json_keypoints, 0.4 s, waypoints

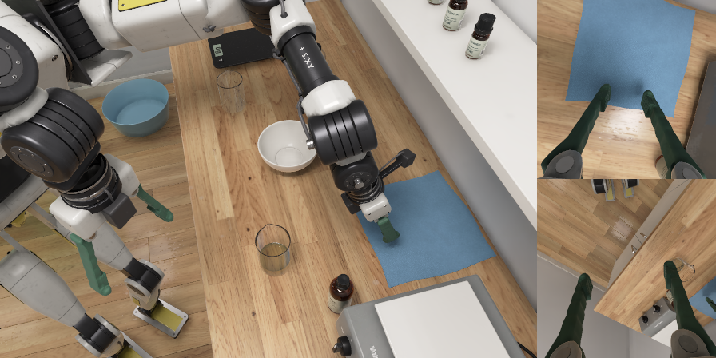R 434 17 274, 0 0 -100, 0 100 0, 124. L 715 379 55, 26 26 -93, 76 -65 3, 55. Camera 792 -105 828, -36 48 -80, 85 53 -6
{"right": {"points": [433.8, 17.0, 393.6, 433.8, -55.2, 273.7, 433.8, 88.8, 273.5]}, "left": {"points": [683.7, 347.2, 166.4, 743.3, 354.4, 55.9, 686.8, 403.1, 53.9]}}

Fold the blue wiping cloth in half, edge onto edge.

{"right": {"points": [433.2, 17.1, 394.1, 433.2, -55.0, 274.2, 433.3, 89.0, 274.1]}, "left": {"points": [685.6, 346.4, 131.6, 744.5, 355.8, 21.0, 689.6, 405.6, 20.9]}}
